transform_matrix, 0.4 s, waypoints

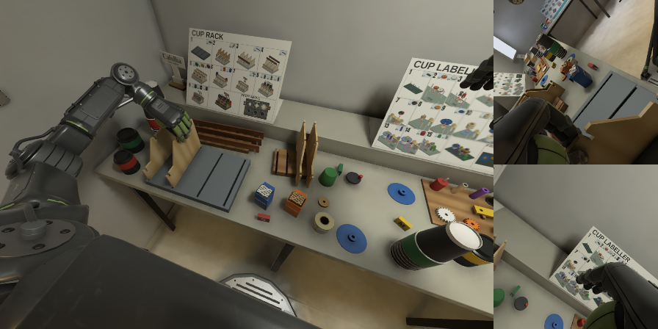R 475 -240 433, 0 0 -100, 100 0 0, 96, tips 15 -12 123, 21 106 124, 4 106 125, -13 107 122, -28 104 102. L 458 400 157, 16 -16 -97, 19 97 -13, 0, tips 16 -40 124, 21 -55 125, 6 -53 125, -13 -50 121, -27 -50 109. Base. Head 20 52. Camera 94 27 608, 58 21 -79, 34 -94 0
right matrix: 0.000 1.000 -0.002 0.475 1.000 0.000 -0.001 -0.240 -0.001 -0.002 -1.000 0.433; gripper: 0.096; thumb: 0.015 -0.012 0.123; index: 0.021 0.106 0.124; middle: 0.004 0.106 0.125; ring: -0.013 0.107 0.122; little: -0.028 0.104 0.102
left matrix: -0.970 0.185 0.159 0.458 0.160 0.974 -0.160 0.400 -0.185 -0.129 -0.974 0.157; gripper: 0.000; thumb: 0.016 -0.040 0.124; index: 0.021 -0.055 0.125; middle: 0.006 -0.053 0.125; ring: -0.013 -0.050 0.121; little: -0.027 -0.050 0.109
base: 0.000 0.000 0.000
head: 0.351 0.908

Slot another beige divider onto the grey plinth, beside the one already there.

right matrix: 0.000 1.000 -0.001 0.475 1.000 0.000 0.000 -0.240 0.000 -0.001 -1.000 0.433
left matrix: -0.970 0.201 0.137 0.460 0.181 0.973 -0.143 0.396 -0.162 -0.114 -0.980 0.157; gripper: 0.001; thumb: 0.011 -0.073 0.105; index: 0.019 -0.033 0.115; middle: 0.005 -0.044 0.120; ring: -0.011 -0.046 0.119; little: -0.028 -0.050 0.109
head: 0.333 0.905
